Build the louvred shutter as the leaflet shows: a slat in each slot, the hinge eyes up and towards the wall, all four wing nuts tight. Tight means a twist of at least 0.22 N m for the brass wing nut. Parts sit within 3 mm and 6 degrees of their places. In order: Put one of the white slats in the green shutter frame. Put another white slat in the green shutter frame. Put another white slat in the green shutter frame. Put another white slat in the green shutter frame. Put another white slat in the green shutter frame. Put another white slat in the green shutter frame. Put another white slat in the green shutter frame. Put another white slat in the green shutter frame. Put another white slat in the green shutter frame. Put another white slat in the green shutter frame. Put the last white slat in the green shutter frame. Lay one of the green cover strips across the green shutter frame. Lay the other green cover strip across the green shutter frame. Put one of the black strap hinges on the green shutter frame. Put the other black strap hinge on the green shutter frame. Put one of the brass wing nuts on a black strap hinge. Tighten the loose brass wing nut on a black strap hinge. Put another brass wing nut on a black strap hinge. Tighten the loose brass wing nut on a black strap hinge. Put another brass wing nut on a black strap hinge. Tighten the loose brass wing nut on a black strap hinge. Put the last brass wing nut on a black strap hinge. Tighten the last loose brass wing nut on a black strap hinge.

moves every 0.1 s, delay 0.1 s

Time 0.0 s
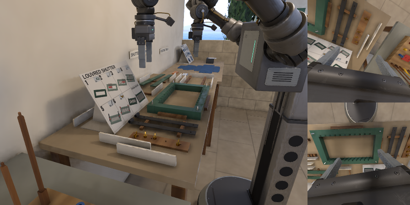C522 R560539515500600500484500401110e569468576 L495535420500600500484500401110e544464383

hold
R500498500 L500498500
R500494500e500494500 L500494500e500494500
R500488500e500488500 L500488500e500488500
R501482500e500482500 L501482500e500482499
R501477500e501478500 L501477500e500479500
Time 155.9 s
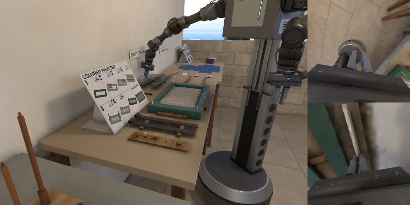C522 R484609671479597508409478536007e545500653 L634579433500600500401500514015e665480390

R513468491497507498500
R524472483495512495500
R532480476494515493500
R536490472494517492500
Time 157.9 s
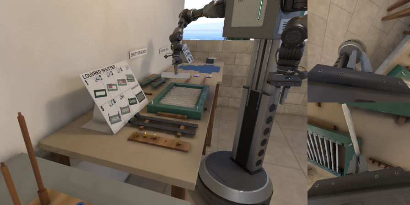C522 R548590618496593463493537593007e571481683 L634579433500600500401500514015e665480390

R535495470490518501500
R534496471490518501500
R532498470490518502500e496514496
R529501469490517502500
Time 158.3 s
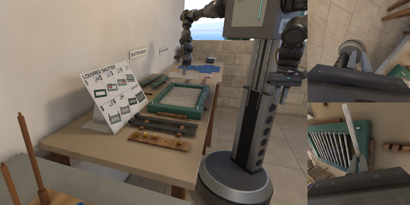C522 R562588606484587453516549586007e575483685 L634579433500600500401500514015e665480390

R520509471492513502500
R511518474495509501500
R502518481
R499513487499502500500
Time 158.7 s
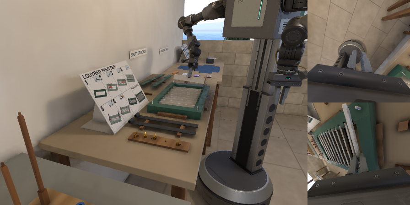C522 R570593595475582449528557577007e570494679 L634579433500600500401500514015e665480390

R498506494
hold
hold
R500504498
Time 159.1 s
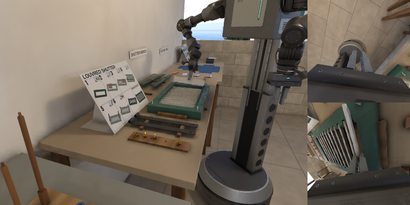C522 R569595593474582449529557577007e567499676 L634579433500600500401500514015e665480390

R499508495
R500509494
R501507494500499499500
R500507494499498498500
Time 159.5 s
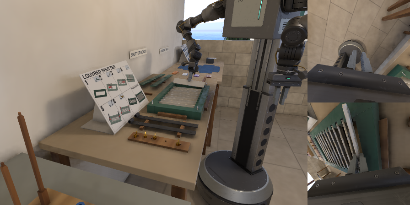C522 R569598591474582448529557577007e566502674 L634579433500600500401500514015e665480390

R498507495499497497500
R497506496499498497500
R497505496
R498503497
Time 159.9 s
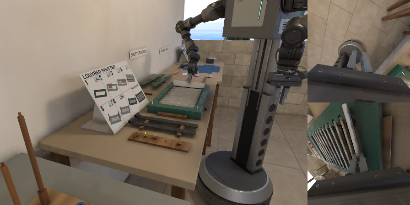C522 R568601589479582447529557577007e564503672 L634579433500600500401500514015e665480390

hold
R500500499499500500500
hold
hold
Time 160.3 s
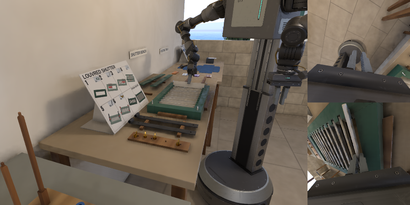C522 R568601589480582447529557577007e564503672 L634579433500600500401500514015e665480390

hold
R500501499
R499503498500500500515
R499503499500500500505
hold
R500500500
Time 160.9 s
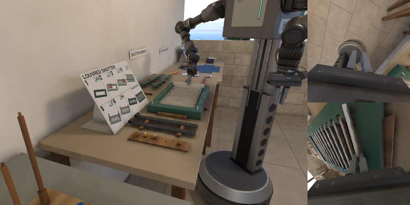C522 R568602588480582447529557577007e563504671 L634579433500600500401500514015e665480390

hold
hold
hold
hold
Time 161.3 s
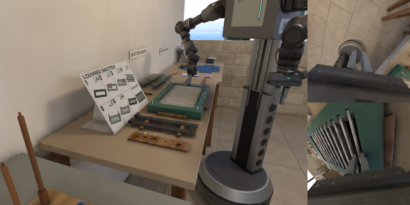C522 R568602588480582446529557577012e563504671 L634579433500600500401500514015e665480390

hold
hold
R503491508
R503481515500499500500
R495475520502494500500
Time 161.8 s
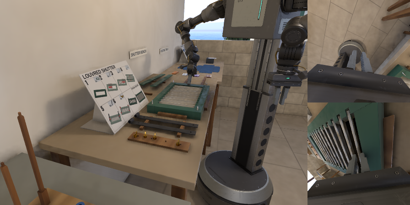C522 R568601589480582447529557577012e564503672 L634579433500600500401500514015e665480390

R484475520504489500500
R474482519506485500500
R467489517507483499500
R463494515508482499500
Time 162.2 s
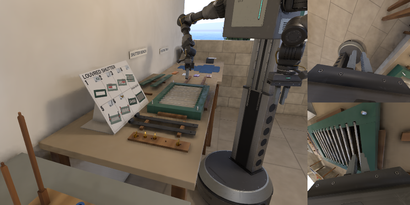C522 R563592597486584448518554582012e568490679 L634579433500600500401500514015e665480390

R463495514508482500500
R463495514508482500500
R463495513508482500540
R463495513508482501540
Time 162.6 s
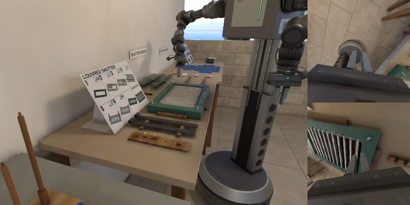C522 R549590603498589455497545589012e565485678 L634579433500600500401500514015e665480390

R463496513508482502540
R463494513508482502540
R464493513507482502530
R464493514507482503500
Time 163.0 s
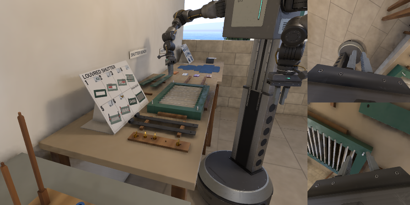C522 R534588608506594466473535590050e557484672 L634579433500600500401500514015e665480390

R463494514507482504500
R462495513507482504500
R462496513506482505500e478494477
R462495513506482505500
